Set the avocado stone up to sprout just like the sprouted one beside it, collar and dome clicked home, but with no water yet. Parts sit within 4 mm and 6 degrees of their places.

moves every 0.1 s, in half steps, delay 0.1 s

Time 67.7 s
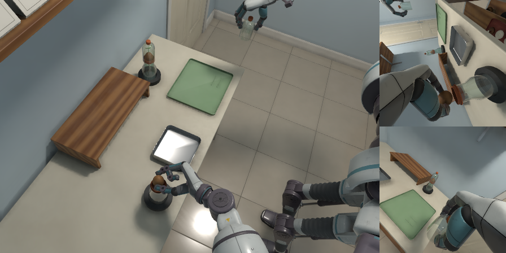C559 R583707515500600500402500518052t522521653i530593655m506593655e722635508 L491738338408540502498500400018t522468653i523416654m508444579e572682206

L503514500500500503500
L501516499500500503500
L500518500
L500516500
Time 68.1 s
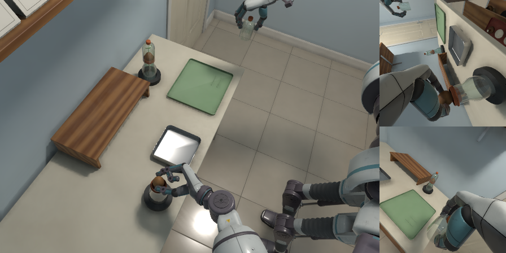C559 R583707515500600500402500518052t522521653i530593655m506593655e722635508 L492741338408538502498501400018t523468653i523416654m508444579e572684206

L500514500
L500512500
L500510500
Rt503530493i499481495m500489497 L500506500
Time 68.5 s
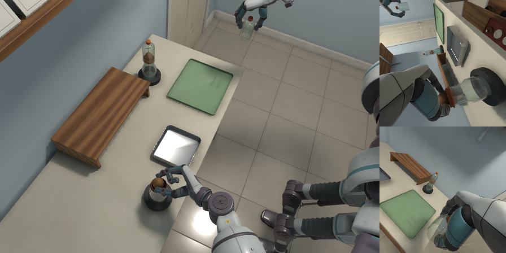C559 R583707515500600500402500518052t522521653i530593655m506593655e722635508 L492744338408538502498501400018t522468653i523416654m508444579e571685206

hold
hold
Lt501492498i501508498
Lt501500500i500501500
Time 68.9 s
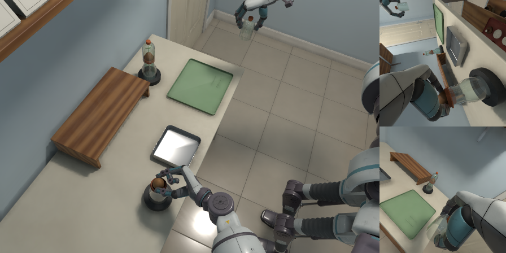C559 R583707515500600500402500518052t522521653i530593654m506593654e722635508 L492745338408538502498501400018t522469653i523416654m508444579e572685206

L500502500t500501500i500499500
hold
Lt501500500i500499500
Lt501501500i500499500
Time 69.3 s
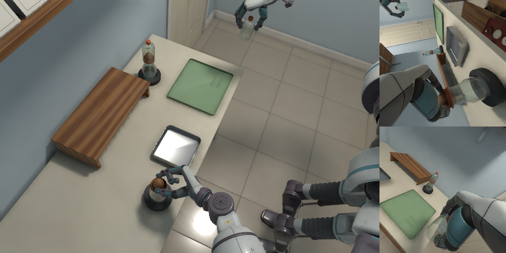C559 R583707515500600500402500518052t522521653i530593654m506593654e722635508 L492745338408538502498501400021t521470653i523415654m508444579e572685206

Lt501505500i499495500m500500501
Lt501510500i499489500m500501506
Lt501514500i499485500m500502509
Lt500513500i500488500m500502509
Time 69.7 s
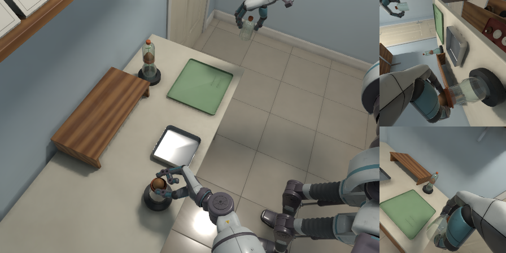C559 R583707515500600500402500518052t522521653i530593654m506593654e722635508 L492745338408538502498501400030t522477653i522407655m508445582e571685206

Li500492500m500500507
Lt499504500i500497500m500499505
hold
Lm500500502
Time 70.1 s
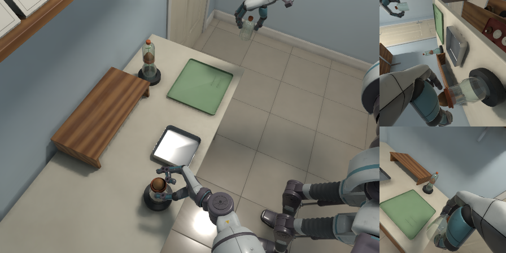C559 R583707515500600500402500518052t522521653i530593654m506593654e722635508 L492745338408538502498501400046t522488653i522397655m508446591e571685206

Lm500500501
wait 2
Re500514503
Rt501530493m501489497e503530505
Re505540507
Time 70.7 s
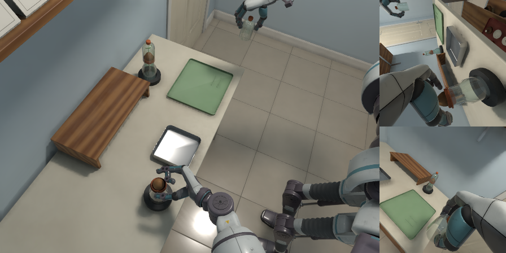C559 R582707515500600500402500518052t522521653i530593654m506593655e722638509 L492745338408538502498501400046t521488653i522397655m508446593e572685206

Re505542507
Re503538505 Le497494500
Re502530504
Re502528504 L500500500501500501500
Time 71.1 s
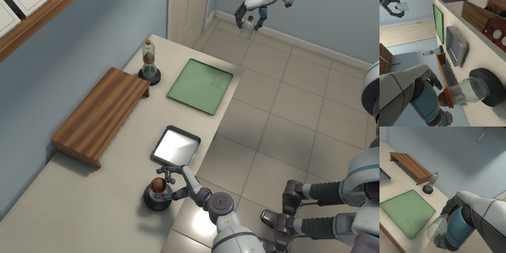C559 R583707515500600500402500518052t522521653i530593654m506593655e723646510 L492745338407538502498501400046t521488653i522397655m508446593e571684206

Re503524503
Re500522503
L500500500
Re500518503
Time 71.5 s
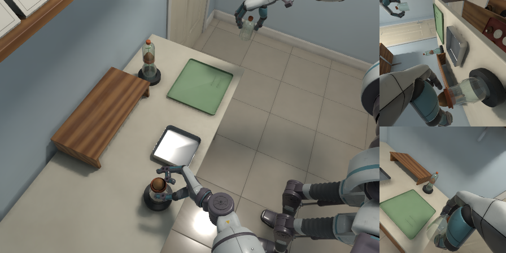C559 R583707515500600500402500518052t522521653i530593654m506593655e723651511 L492745338407538502498501400046t521488653i522397655m508446593e571685206

hold
Re503516503
hold
Re499514504
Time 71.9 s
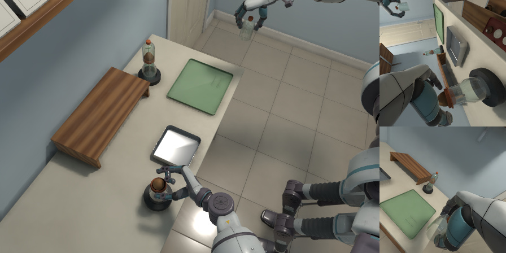C559 R583706515500600500402500518052t522521653i530593654m506593655e723653511 L492745338407538502498501400046t521488653i522397655m508446593e571685206

hold
Re500514503
hold
hold
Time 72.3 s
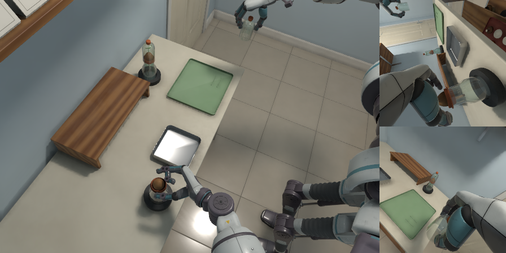C559 R583707515500600500402500518052t522521653i530593654m506593655e723656511 L492745338407538502498501400046t521488653i522397655m508446593e571685206

Re500510500 Le501500501
hold
hold
Re500514500 Le499500501
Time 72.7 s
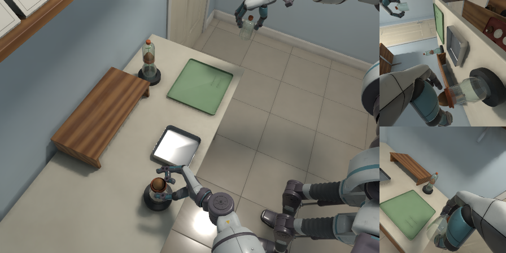C559 R583707515500600500402500518052t522521653i530593654m506593655e723657511 L492745338407538502498501400046t521488653i522397655m508446593e571685206

hold
hold
Re500508500
hold
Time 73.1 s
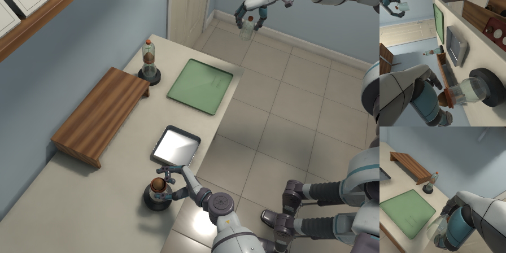C559 R583707515500600500402500518052t522521653i530593654m506593655e723659511 L492745338407538502498501400046t521488653i522397655m508446593e571685206

hold
Re500508500 Le501498501
hold
hold
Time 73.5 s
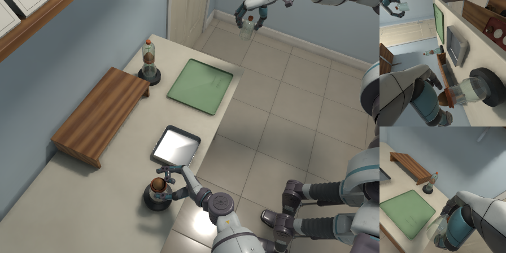C559 R582705515499600500402499518052t522521653i530593654m506593655e723660511 L492744338407537502498501400046t521488653i522397655m508446593e571685206

Re500514500 Le500500500
hold
hold
hold
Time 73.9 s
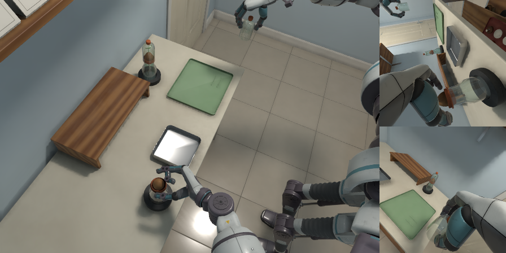C559 R583707515500600500402500518052t522521653i530593654m506593655e722662511 L492745338407538502498501400046t521488653i522397655m508446593e571685206

hold
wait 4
R501500501
hold
R503498503
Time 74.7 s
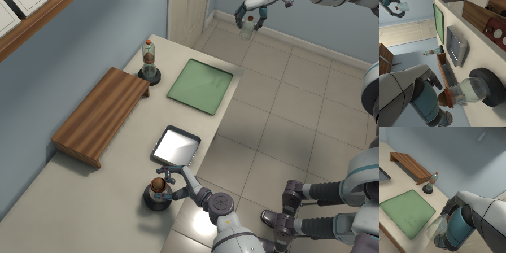C559 R583707515500600500402500518052t522521653i530593654m506593655e723662511 L492745338407538502498501400046t521488653i522397655m508446593e571685206

R504498504500502500500
R506498505
R507500504
R507498504500502500500
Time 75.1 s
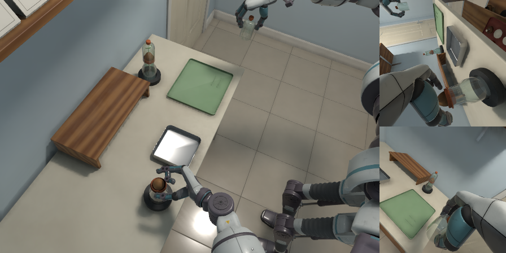C559 R584706516500600500402500519052t522521653i530593654m506593655e724662511 L492745338407538502498501400046t521488653i522397655m508446593e571685206

R506498505
R507498507500502500500
R507500507500502500500
R510500506500502500500
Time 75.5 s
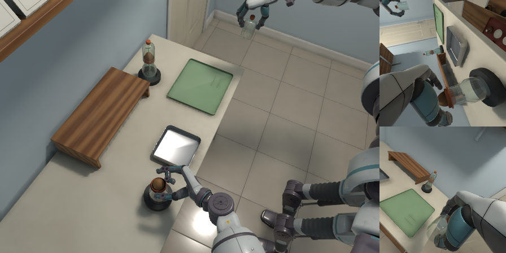C559 R585706517500600500402500521052t522521653i530593654m506593655e725662510 L492745338407538502498501400046t521488653i522397655m508446593e571685206

R510498506500502500500
R512498508500502500500
R512500508500504500500
R512500508
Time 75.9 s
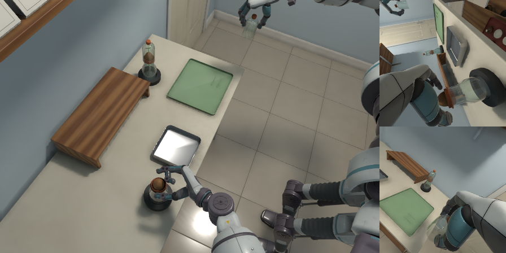C559 R587706519500600500402500522052t522521653i530593654m506593655e727662510 L492745338407538502498501400046t521488653i522397655m508446593e571685206

R513500509500504500500
R513500509
R513500509500504500500
R513500509
